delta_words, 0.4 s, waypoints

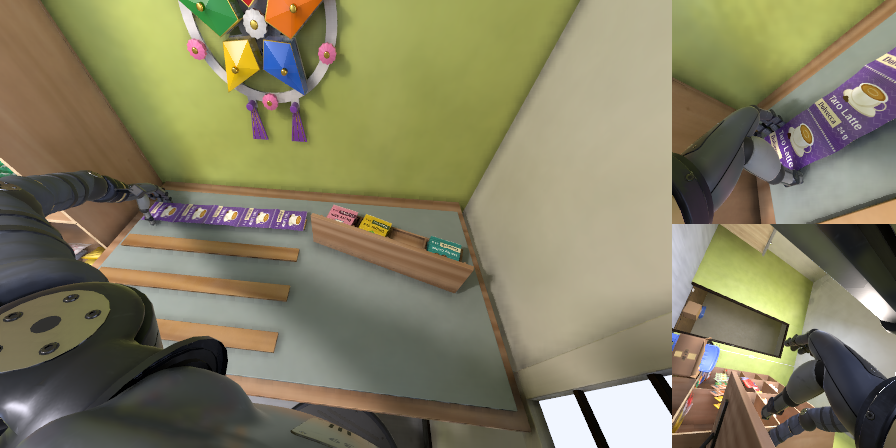R -209 629 -44, -87 1 50, -47 -33 -82, 96, tips 15 -12 123, 21 106 124, 4 106 125, -13 107 122, -28 104 102. L -579 579 568, -1 100 1, -9 1 -100, 79, tips 15 -1 125, 21 -95 126, 4 -95 125, -13 -95 122, -27 -93 108. Base. Head 26 49. Camera 603, 0 75 66, 100 0 0

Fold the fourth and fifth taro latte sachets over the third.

R right 0t500500500i500500500m500500500r500500500l500500500 L up 15 tipaway 0 close 16t500486501i500507501m500503500r500502500l500500500 B500500500
